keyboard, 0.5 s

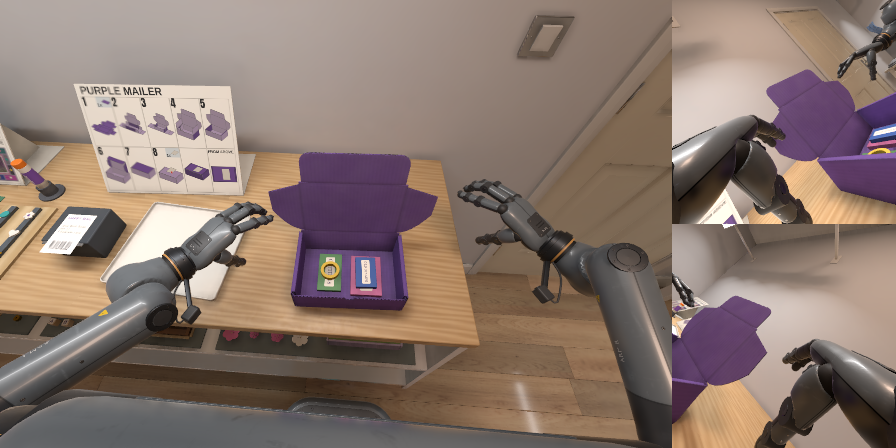R 298 488 378, -47 65 60, -40 -76 52, 96, tips 17 -13 122, 29 106 123, 6 107 124, -18 107 121. L -180 517 340, 43 74 51, -48 67 -57, 96, tips 17 13 122, 29 -106 123, 6 -107 125, -18 -107 121. Base. Camera 1480, 0 81 59, 100 0 0

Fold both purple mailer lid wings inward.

R> a19 f23 w9 i3 e14 j2 L> a22 f6 w41 i9 q13 l6
